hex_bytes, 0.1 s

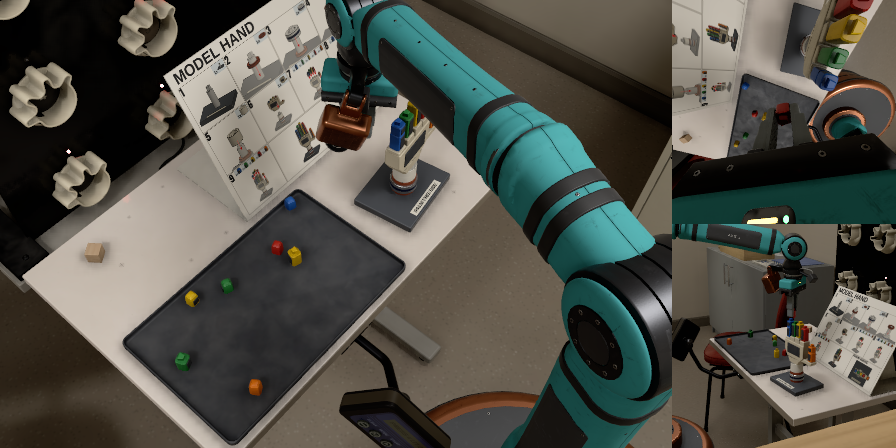R 28 860 804, -1 100 0, 99 1 -13, 18. Camera 1089, -1 81 58, 100 1 0

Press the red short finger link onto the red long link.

8D08A57708017F88B0E7E
